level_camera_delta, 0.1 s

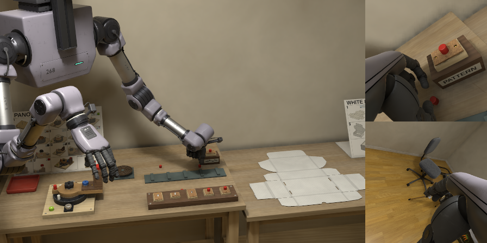R -254 637 1182, 0 100 0, 76 0 -65, 96, tips 15 -12 123, 26 105 124, 5 106 125, -16 106 122, -40 102 103. L 54 1016 1930, 0 100 0, 31 0 -95, 10, tips 16 -29 108, 22 -64 109, 5 -44 74, -11 -40 66, -27 -38 59. Base. Camera 1879, -1 38 92, 100 2 0

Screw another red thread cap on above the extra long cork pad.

R500500500 L500513500500500500499t500499500i500501500m500500500r500500500l500500500 B500500500
